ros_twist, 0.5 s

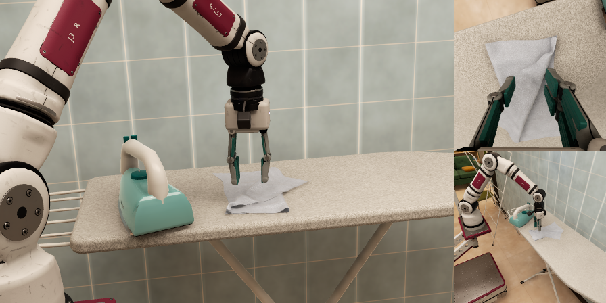R 686 -389 943, 0 0 -100, 26 97 0, 45. Camera -384 -213 1302, 95 -12 -28, -14 -99 -5

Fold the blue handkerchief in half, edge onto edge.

twist: {linear: {x: 0.113, y: -0.143, z: 0.002}, angular: {x: 0.01, y: 0.00, z: -0.64}}
gripper: {position: 0.045}
